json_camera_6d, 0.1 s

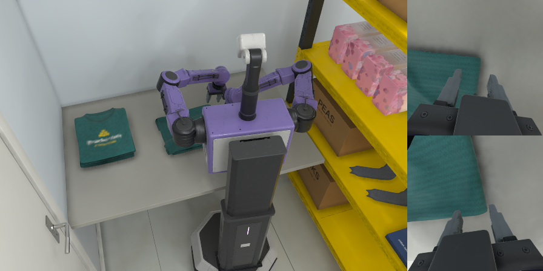R 114 -49 1836, -16 68 72, 95 -9 29, 51. L 52 -201 1971, -19 52 83, 95 -10 28, 50. Base. Camera 1423, 0 -67 -75
{"right": {"position": [0.114, -0.049, 1.836], "rotation": [-0.256, -0.730, 0.634, 0.954, -0.085, 0.288], "gripper": 0.051}, "left": {"position": [0.052, -0.201, 1.971], "rotation": [-0.230, -0.846, 0.482, 0.955, -0.101, 0.280], "gripper": 0.050}, "base": [0.000, 0.000, 0.000]}

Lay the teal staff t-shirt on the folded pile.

{"right": {"position": [0.113, -0.034, 1.855], "rotation": [-0.331, -0.703, 0.629, 0.930, -0.129, 0.345], "gripper": 0.051}, "left": {"position": [0.041, -0.182, 1.986], "rotation": [-0.291, -0.832, 0.472, 0.930, -0.131, 0.343], "gripper": 0.050}, "base": [0.000, 0.000, 0.000]}
